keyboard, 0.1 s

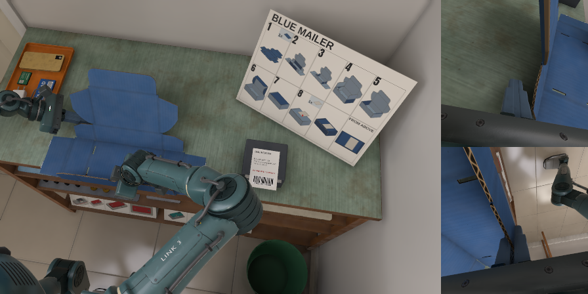R -267 949 299, -42 90 7, -15 1 -99, 3. L -405 954 506, 81 58 7, 8 0 -100, 0. Base. Camera 984, 1 92 40, 100 -1 0

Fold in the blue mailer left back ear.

R> x3
